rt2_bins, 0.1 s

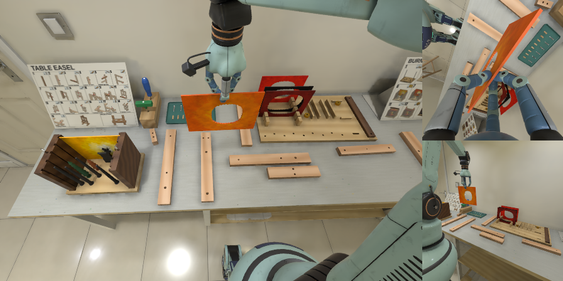R 406 199 404, 3 0 -100, 100 9 3, 0, tips 0 -10 147, 5 4 146, -5 4 146. Base. Camera 40 213 742, 54 3 -84, 5 -100 0

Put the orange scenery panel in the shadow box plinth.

0 127 130 129 129 128 128 237 128 128 128 128 128 128 128 128 128 128 128 128
